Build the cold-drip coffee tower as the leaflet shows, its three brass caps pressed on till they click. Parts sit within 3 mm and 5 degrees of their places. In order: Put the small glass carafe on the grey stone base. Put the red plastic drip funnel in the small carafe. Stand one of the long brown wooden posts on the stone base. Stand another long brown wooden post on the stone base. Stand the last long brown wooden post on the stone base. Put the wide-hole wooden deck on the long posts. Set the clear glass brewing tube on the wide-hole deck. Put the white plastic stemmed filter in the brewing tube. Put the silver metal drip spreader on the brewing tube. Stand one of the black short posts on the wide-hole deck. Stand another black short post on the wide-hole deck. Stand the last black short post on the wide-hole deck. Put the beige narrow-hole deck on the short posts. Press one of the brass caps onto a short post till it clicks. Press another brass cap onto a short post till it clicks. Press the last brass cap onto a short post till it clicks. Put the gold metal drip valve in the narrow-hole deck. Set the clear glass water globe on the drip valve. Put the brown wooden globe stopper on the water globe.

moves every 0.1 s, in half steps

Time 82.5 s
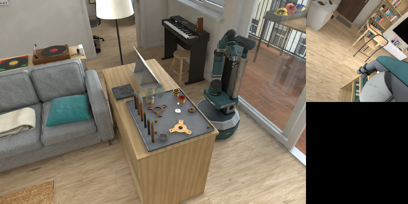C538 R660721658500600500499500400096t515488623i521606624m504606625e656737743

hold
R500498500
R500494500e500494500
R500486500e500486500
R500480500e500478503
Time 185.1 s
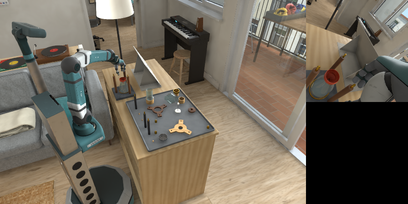C538 R431709612501600504545496589041t515519625i521575626m504575625e384636505

R580502437500522497500t500501500i500499500
R580502437499522498500t500502500i500498500m500499500
R582506436499522498500t500501500i500499500
R581510438499522498500t500502500i500499500
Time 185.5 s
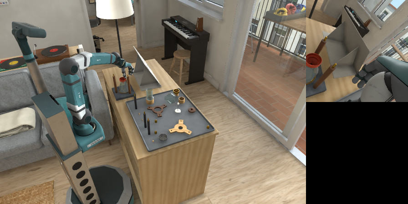C538 R446710599502600505558495581038t515520625i521574626m504574625e383636501

R583514437499522498500t500501500
R583520437499522498500t500501500i500499500m500499500
R582524440499522498500
R584524442499522498500t500501500i500499500
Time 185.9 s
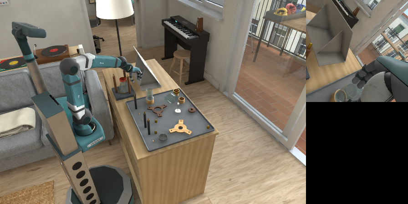C538 R462714587503600504570495571037t516521625i521573626m504573625e384636501

R585526443499522498500m500499500
R583528444499522498500t500502500i500499500
R582530443499520498500t500501500m500499500
R579530442499520498500
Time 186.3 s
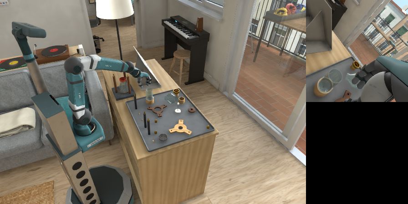C538 R478720577504600503580495560035t516522625i521572626m504572625e388637504

R574540446499520498500
R568556450499518498500
R553574461499512498500
R538586471499508498500
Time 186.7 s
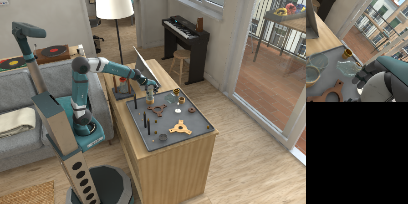C538 R489732568504600502585495552034t516522625i521572626m504572625e397638508

R523592484
R511594492502502499500
R505596497502502499500
R502596496
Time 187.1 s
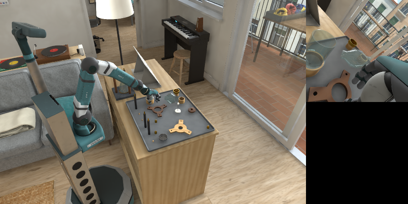C538 R492751567504600503587495550034t516522625i521572626m504572625e407642513

R500588497
R502576499
R500564500
R499552498
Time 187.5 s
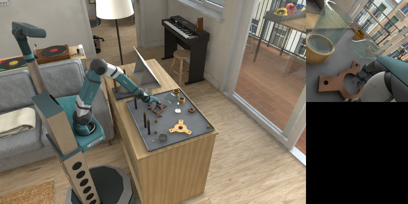C538 R492767566504600503587495550034t516522625i521572626m504572625e417647519

R498538501
R498526501
hold
R500510500
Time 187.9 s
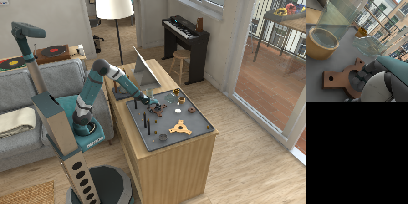C538 R492770567505600503587495550034t515523624i521572626m504572625e420649521

Rt500499500
hold
R500508500
R499504498
R499502498
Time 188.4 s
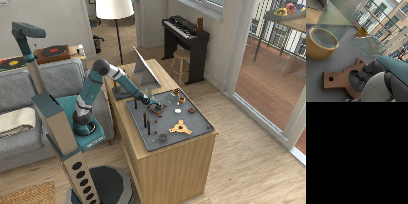C538 R492770567504600503587495550034t515522624i521572626m504572625e420649521

hold
hold
Rt500504500i500495500m500495500
hold
Ri500494500m500495500
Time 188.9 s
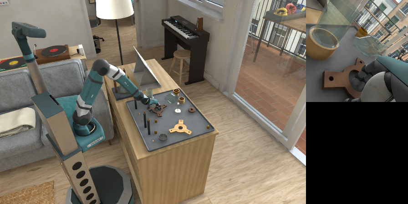C538 R491770567504600503587495550030t515523624i521568626m504568625e420649521

Rt500505500i500494500m500495500
Ri500494500m500495500
Rt500505500i500494500m500495500
Rt500506500i500494500m500494500
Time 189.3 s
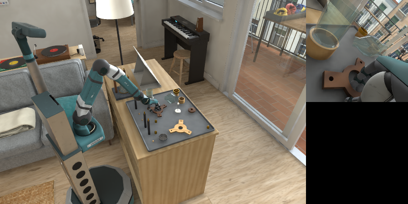C538 R491770567504600503586495550021t515526625i521561626m504563626e420649521

Rt500506500i500494500m500494500
Rt500506500i500494500m500494500
Rt500507500i500494500m500494500
Rt500505499i500497499m500498499
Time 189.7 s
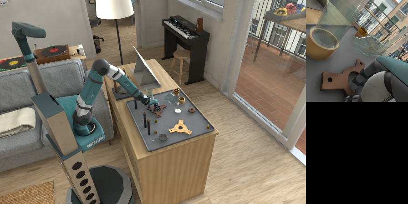C538 R491770567504600503586495550013t515528625i521556626m504557626e420649521

Rt501511497i499494497m501497498
Rt501517494i499491496m501496497
Rt502520493i499490495m501495497
Rt501519494i499489496m500494497
hold
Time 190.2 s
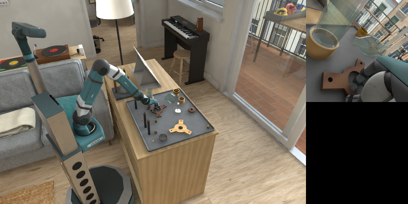C538 R491770567504600503587495550011t515530624i521555625m505557625e420649521

hold
R500496500
R500492500
R502486499
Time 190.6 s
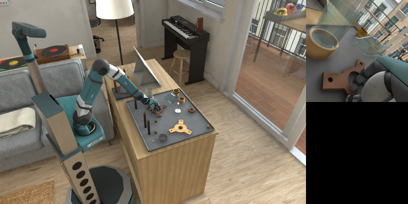C538 R491770567504600503586495550011t515531624i521555626m504557625e419649521

R502484499
R503482500
R501482502
R500482500
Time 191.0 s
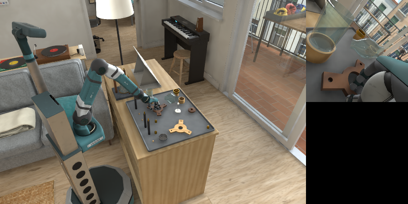C538 R492766567505600503586495550011t515531624i521555626m504557625e417647519

R500482500
R500486500
R500488500
hold
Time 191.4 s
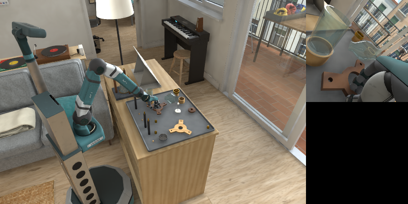C538 R492763567505600503586495550011t515531624i521555626m504557625e416646518

R500496500
hold
hold
R500492500
R500484500
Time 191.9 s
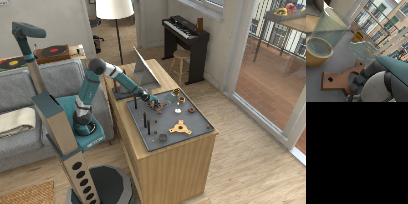C538 R492762567505600503586495550011t515531624i521555626m504557625e415646518

R500476500
R499470498
R499460498
R497452500
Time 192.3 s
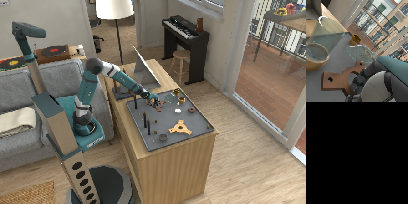C538 R492756567505600503586495550011t515531624i521555626m504557625e411644516

R498444501
R500440503
R501436502
R501434502
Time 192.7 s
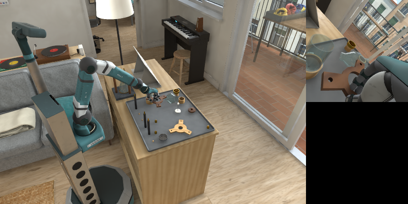C538 R491744567505600503586494550010t515531624i521555626m504557625e405641512

R501432502
R501432502
R498430501
R497430502500498500500
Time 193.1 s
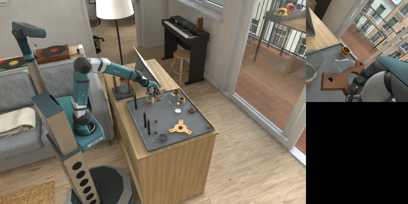C538 R491730567505600503586494550010t515531624i521555626m504557625e398638508

R491430509500496500500
R484434516500494500500
R474442523500492500500
R466456528500490500500
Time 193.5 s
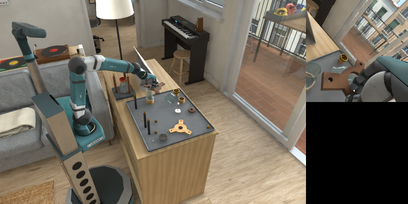C538 R488717570505600503584494553010t515531624i521555626m504557625e392637505

R458466537500488500500
R450478544500486500500
R447486547500484500500
R447494547500484500500
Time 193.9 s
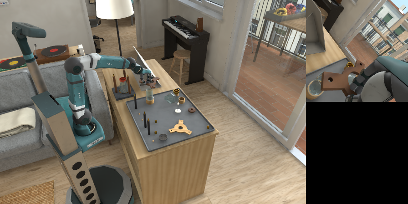C538 R479711578505600503579494561010t515531624i521555626m504557625e388637504

R447496547500484500500
R447496547502484499500
R446496548502484499500
R444498549500482500500
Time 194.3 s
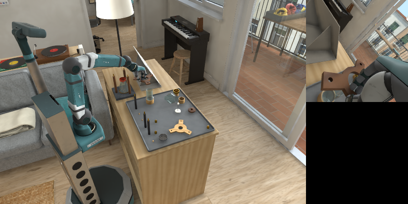C538 R469711587506600504571493570010t515531624i521555626m504557625e386636503

R445498551500482500500
R446498552502482499500
R446496552502484499500
R445496551500484500500
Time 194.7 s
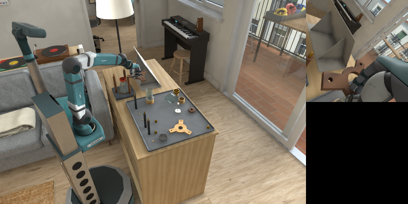C538 R458710597506600504562493578010t515531624i521555626m504557625e386636504

R446496548500484500500
R443496547502484499500
R443496547502484499500
R443496547500484500500
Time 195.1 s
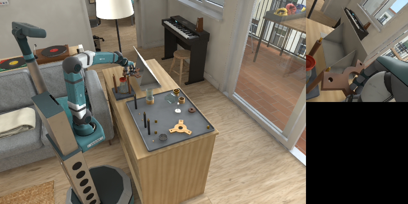C538 R447709607506600505552492585010t515531624i521555626m504557625e386636506

R444498549500484500500
R445498551502484499500
R447498549502486499500
R447498549502486499500
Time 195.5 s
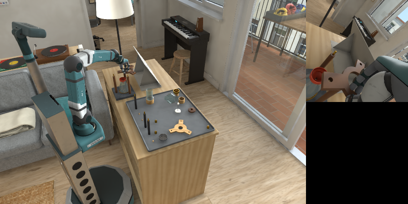C538 R437709616506600506542492590010t515531624i521555626m504557625e386637509

R447498547500486500500
R449500543500486500500
R456506538502488499500
R463516531503492500500i500488495m500495498
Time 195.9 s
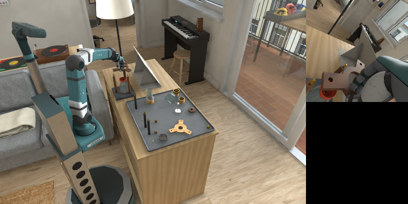C538 R428709625506600507533492594010t515531624i521555626m504557625e387638513

R475524520501494502500
R485526510
R493524505
R497518502
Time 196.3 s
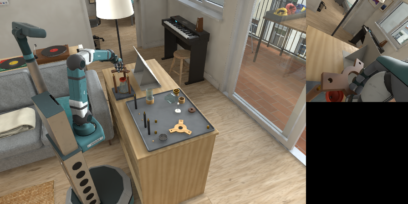C538 R424714628505600507531492595010t515531624i522555625m504557626e387638516

R500510500
hold
hold
hold
R500504500
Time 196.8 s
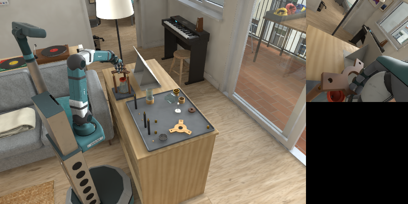C538 R424716628505600507531492595010t515531624i522555625m504557626e388638517

R500510500501502502500
R498514501502504503500
R498512501502504503500
hold
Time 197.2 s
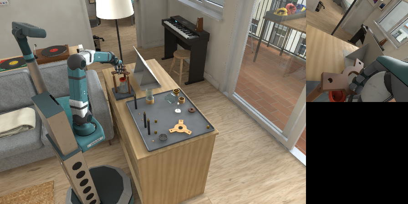C538 R424718629504600508533491594010t515531624i522555625m504557626e388639517

R500502500
hold
hold
R500502500t503518495m500494498
R500506500
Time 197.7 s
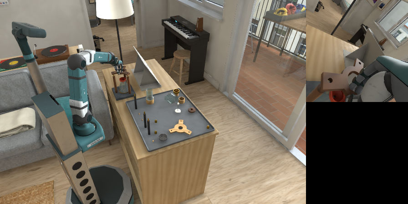C538 R424719629503600508533491594011t515530625i522555625m504557626e388639518

R500508500
R500506500
R500506500
R500506500
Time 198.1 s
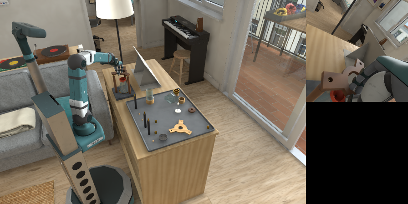C538 R424720629503600508533491594010t516530625i522555625m504557626e388639518

R500508500
R500508500
R500506500
R500504500
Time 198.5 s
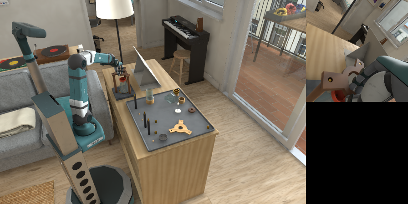C538 R424722629503600508533491594010t516530625i522555625m504557626e388639519

hold
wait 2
R499502498
R499506498
R500508500
